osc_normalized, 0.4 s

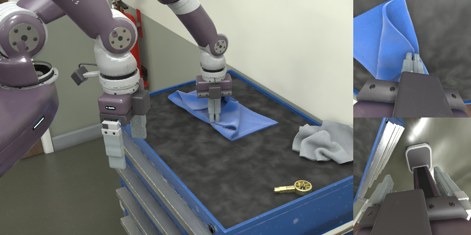R 344 64 225, 0 0 -100, 0 -100 0, 94. L 387 548 24, -1 -1 -100, -95 -32 1, 5. Camera 685 -619 708, -29 82 -49, 95 30 -6

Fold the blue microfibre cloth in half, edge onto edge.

[0.000, 0.000, 0.000, 0.000, 0.000, 0.000, -1.00, 0.021, 0.006, 0.010, 0.000, 0.000, 0.000, 0.86]
